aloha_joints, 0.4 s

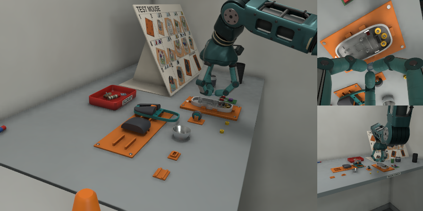R joints 56 3 98 -26 -71 -137, 249 -332 53, 1 1 -100, 12 99 1, 13, tips 0 -15 136, 12 7 137, -13 7 137. Torso joints 814. Base. Camera 633 317 307, -31 -87 -38, -95 30 8
[0.981, 0.052, 1.709, -0.453, -1.233, -2.394, 0.09, 0.000, -0.015, 0.136, 0.012, 0.007, 0.137, -0.013, 0.007, 0.137, 0.814, 0.000, 0.000, 0.000]

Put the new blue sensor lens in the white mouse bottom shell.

[1.029, 0.094, 1.607, -0.463, -1.175, -2.369, 0.00, 0.000, -0.012, 0.134, 0.007, 0.004, 0.133, -0.008, 0.004, 0.133, 0.814, 0.000, 0.000, 0.000]
